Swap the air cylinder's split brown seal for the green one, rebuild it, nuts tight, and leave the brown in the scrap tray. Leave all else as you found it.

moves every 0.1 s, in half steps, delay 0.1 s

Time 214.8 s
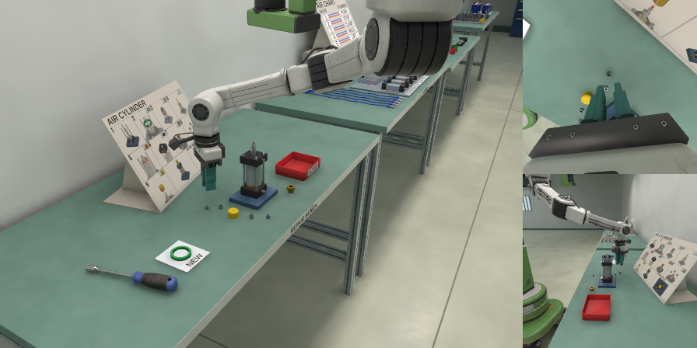C527 R460652531499600501459499591018e537566520

R562414531497556499540
R565416533498558501535
R566416535500558500500
R564418534499558498500
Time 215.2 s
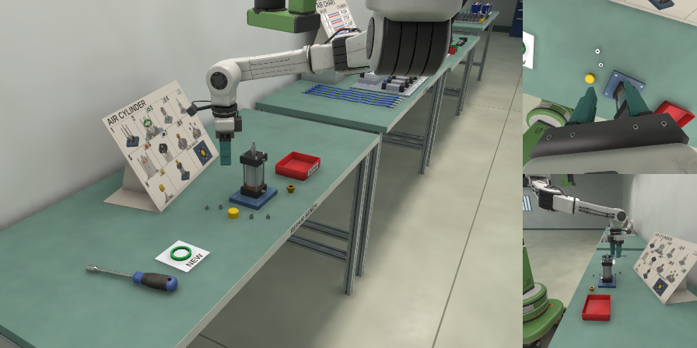C527 R474631539499600500502500600059e556555525

R563422532499556498500
R556444529500552500500
R550474526500544500500
R532526517497530499500
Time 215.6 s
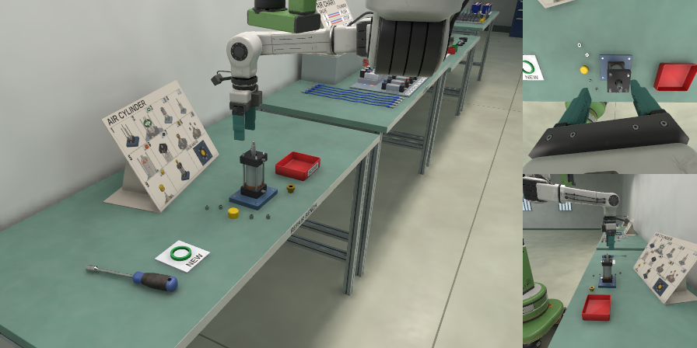C527 R485618545500600501536499593071e565549525

R519570510499516498500
R506596503500506500500
R503592501e492556489
R502570499
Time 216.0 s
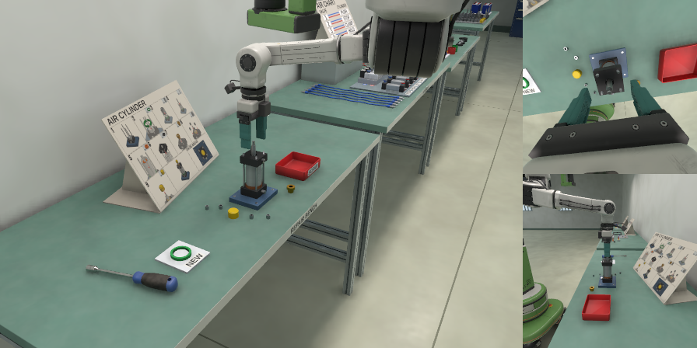C527 R490629547500600500550500587071e567555524

R499544498500500500460
R500520500502500499460
R499508498500500500460
hold
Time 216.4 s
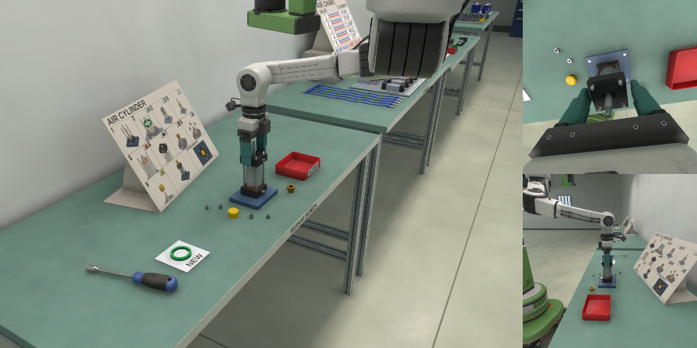C527 R490640547500600500550500587071e566561522

R500498500
R500498500500500500460
R500498500500500500490
R500498500500500500490
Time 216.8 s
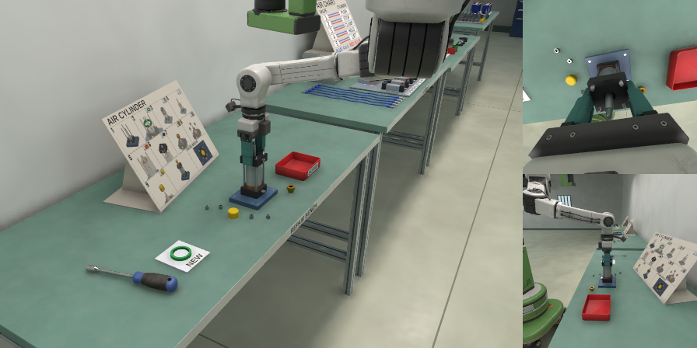C527 R490640547500600500550500587058e566562522

R500498500500500500490
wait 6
R500482500
R500464500
R500448500
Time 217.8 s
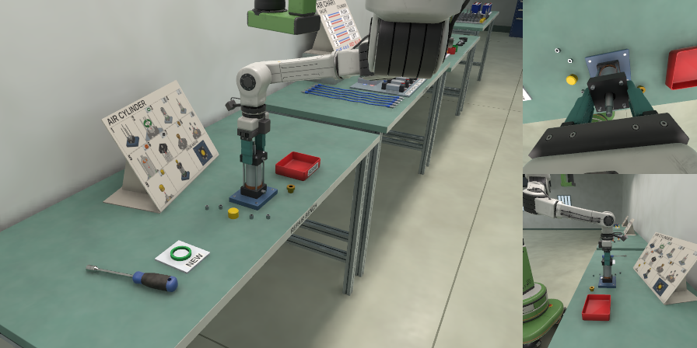C527 R490637547500600500550500587058e566560523

R502436499
R500414500
R499400498
R490416485500500500500
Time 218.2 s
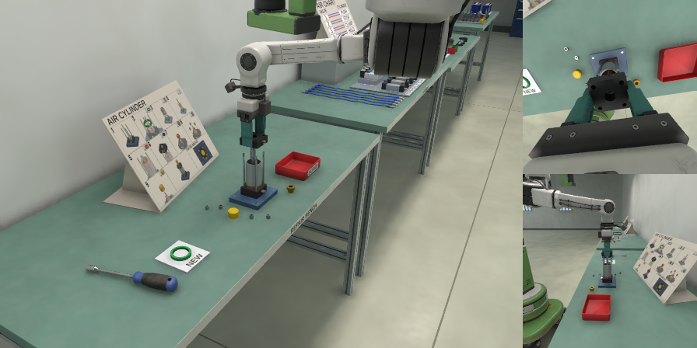C527 R490623547500600500550500587058e568554524

R479452473
R463506456
R453548446
R449574439e456552494
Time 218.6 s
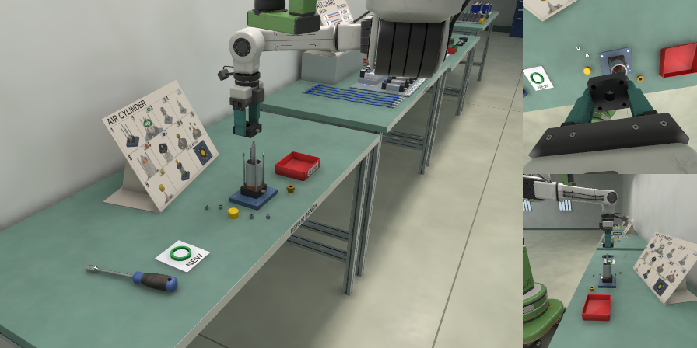C527 R484618541500600500550500587058e566548525

R448580437
R448582437
R449582439
R449582439
